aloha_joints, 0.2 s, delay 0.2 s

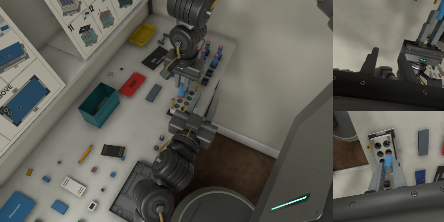R joints 102 28 -120 120 -63 -2 -99, 440 -208 983, -1 0 -100, 99 13 -1, 17. L joints 13 10 -46 122 -39 -17 34, 331 -142 1070, 13 -99 -1, 99 13 0, 40. Torso joints 830. Base. Camera 239 205 1585, 27 -43 -86, -83 -56 2
[0.230, 0.182, -0.797, 2.129, -0.675, -0.298, 0.591, 0.36, 1.787, 0.492, -2.101, 2.094, -1.104, -0.034, -1.726, 0.15, 0.830, 0.000, 0.000, 0.000]

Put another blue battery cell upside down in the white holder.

[0.230, 0.182, -0.797, 2.128, -0.675, -0.298, 0.591, 0.36, 1.727, 0.486, -2.118, 2.060, -1.083, -0.087, -1.755, 0.08, 0.830, 0.000, 0.000, 0.000]
